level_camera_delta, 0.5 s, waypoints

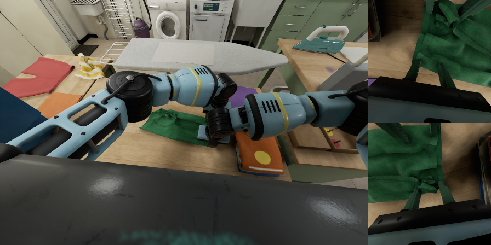R 112 508 224, 4 99 16, 98 -1 -19, 44. L 138 507 334, -2 100 -6, -98 0 20, 44. Base. Head 6 57. Camera 1330, 0 84 54, 100 0 0

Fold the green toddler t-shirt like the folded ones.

R499506501500500501500 L501508500500500500500 B500500500
